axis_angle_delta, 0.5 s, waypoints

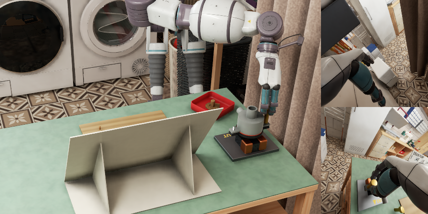R 850 156 141, 0 0 -100, 95 -30 0, 16, tips 20 39 153, 34 77 155, 9 75 154. L 572 776 199, 0 0 -100, -100 0 0, 119, tips 21 13 152, 30 -130 154, 6 -130 154. Camera 2231 -367 1035, -84 11 -53, 11 99 2

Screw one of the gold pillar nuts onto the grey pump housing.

right position: 0.0 0.1 0.4; rotation: -0.01 0.00 1.00 18.2; gripper: 1.5; thumb: 0.0 -0.1 0.0; index: 0.1 0.1 0.0; middle: 0.0 0.1 0.0
left position: 0.0 0.0 0.0
